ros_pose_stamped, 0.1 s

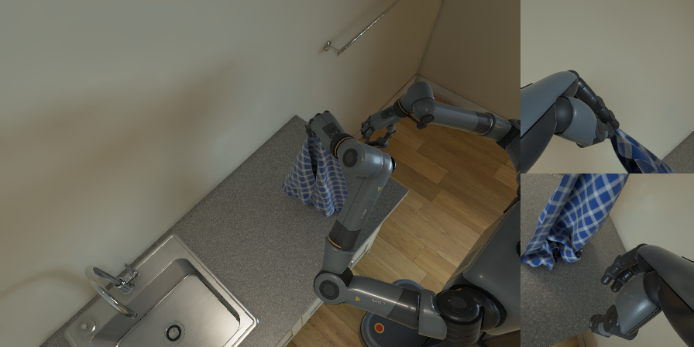R 575 -209 1159, 0 0 -100, 70 71 0, 46, tips 17 16 123, 26 78 125, 6 78 125, -15 78 121. L 629 67 1442, 49 -17 -85, -83 22 -52, 0, tips 13 -42 123, 23 -46 124, 6 -49 125, -13 -47 121. Camera 250 567 2276, 42 -30 -86, -71 -70 -11
right_pose: {position: {x: 0.5753, y: -0.2089, z: 1.1593}, orientation: {x: 0.378, y: 0.926, z: 0.001, w: 0.001}}
right_gripper: {position: 0.0456}
right_thumb: {thumb_x: 0.0172, thumb_y: 0.0158, thumb_z: 0.1234}
right_index: {index_x: 0.0264, index_y: 0.0781, index_z: 0.1247}
right_middle: {middle_x: 0.0056, middle_y: 0.0777, middle_z: 0.1247}
right_ring: {ring_x: -0.0154, ring_y: 0.0784, ring_z: 0.1212}
left_pose: {position: {x: 0.6293, y: 0.0668, z: 1.4419}, orientation: {x: -0.583, y: 0.767, z: -0.225, w: 0.149}}
left_gripper: {position: 0.0000}
left_thumb: {thumb_x: 0.0134, thumb_y: -0.0420, thumb_z: 0.1233}
left_index: {index_x: 0.0234, index_y: -0.0464, index_z: 0.1236}
left_middle: {middle_x: 0.0056, middle_y: -0.0487, middle_z: 0.1253}
left_ring: {ring_x: -0.0126, ring_y: -0.0473, ring_z: 0.1214}

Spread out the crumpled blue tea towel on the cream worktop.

right_pose: {position: {x: 0.5752, y: -0.2090, z: 1.1594}, orientation: {x: 0.378, y: 0.926, z: 0.001, w: 0.001}}
right_gripper: {position: 0.0458}
right_thumb: {thumb_x: 0.0172, thumb_y: 0.0155, thumb_z: 0.1234}
right_index: {index_x: 0.0261, index_y: 0.0782, index_z: 0.1247}
right_ring: {ring_x: -0.0157, ring_y: 0.0781, ring_z: 0.1212}
left_pose: {position: {x: 0.6279, y: 0.0534, z: 1.4935}, orientation: {x: -0.563, y: 0.766, z: -0.261, w: 0.169}}
left_thumb: {thumb_x: 0.0216, thumb_y: -0.0755, thumb_z: 0.1059}
left_index: {index_x: 0.0220, index_y: -0.0288, index_z: 0.1146}
left_middle: {middle_x: 0.0056, middle_y: -0.0373, middle_z: 0.1189}
left_ring: {ring_x: -0.0121, ring_y: -0.0473, ring_z: 0.1214}
